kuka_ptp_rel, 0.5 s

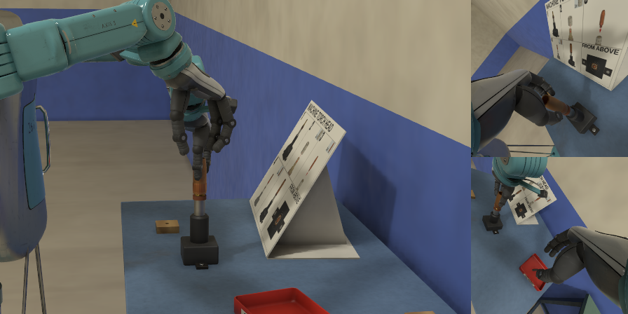R joints 130 80 -108 128 90 -64 22, 423 -287 296, 1 -1 -100, 89 46 0, 40, tips 15 19 124, 24 74 125, 6 74 125. L joints 101 -8 -101 76 85 -115 160, 451 -2 186, 0 0 -100, -21 -98 0, 38, tips 15 -20 124, 24 -73 125, 6 -73 125. Torso joints 327. Base. Camera 302 -1497 545, 14 97 -22, 99 -14 2

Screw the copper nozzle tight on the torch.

R: PTP_REL {A1 -0.21, A2 -0.17, A3 -0.17, A4 -0.04, A5 -0.23, A6 0.23, A7 0.12}
R: GRIP(40.3)
L: PTP_REL {A1 10.33, A2 -9.14, A3 -21.60, A4 -16.57, A5 32.85, A6 9.79, A7 10.41}
L: GRIP(38.3)
SET_torso({t1 1.3})
